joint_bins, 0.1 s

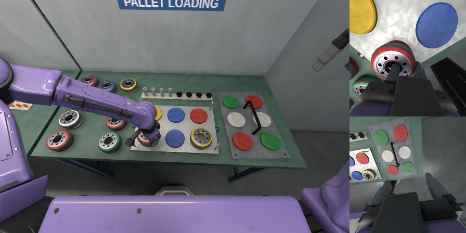R joints 152 0 -44 77 50 -99 -13, 476 -490 384, 0 0 -100, 0 -100 0, 94. L joints 120 28 45 125 -66 -60 49, 371 105 60, 0 0 -100, -77 -64 0, 39. Torso joints 805. Base. Head 0 57. Camera 121 1 648, 54 0 -84, 0 -100 0

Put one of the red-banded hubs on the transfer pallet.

128 128 128 128 128 128 128 255 126 127 127 127 125 130 129 77 128 128 128 128 128 128
